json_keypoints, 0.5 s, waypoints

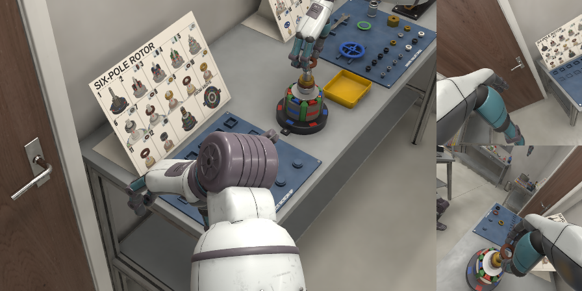R 686 -432 212, 0 1 -100, 18 98 1, 40, tips 22 28 153, 34 88 155, 8 88 155. L 586 356 437, 0 0 -100, -100 0 0, 119, tips 21 14 152, 30 -130 154, 6 -130 154. Camera 219 851 1242, 36 -60 -72, -86 -51 0
{"right": {"points": [686.6, -432.9, 331.9, 681.1, -461.7, 211.8, 691.8, -402.8, 212.1], "thumb": [21.6, 27.7, 153.0], "index": [33.7, 88.4, 154.6], "middle": [8.4, 87.7, 154.6]}, "left": {"points": [585.9, 356.3, 556.8, 516.3, 356.3, 436.9, 655.3, 356.3, 436.8], "thumb": [21.4, 13.5, 151.9], "index": [29.9, -129.6, 153.6], "middle": [5.8, -130.2, 154.5]}}

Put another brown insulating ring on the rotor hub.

{"right": {"points": [684.4, -432.9, 317.8, 680.4, -455.1, 197.8, 688.5, -410.4, 197.9], "thumb": [22.3, 42.9, 150.0], "index": [32.8, 81.2, 153.3], "middle": [8.7, 79.9, 152.3]}, "left": {"points": [585.4, 356.7, 556.9, 515.9, 356.7, 436.9, 654.9, 356.6, 436.9], "middle": [5.8, -130.1, 154.5]}}
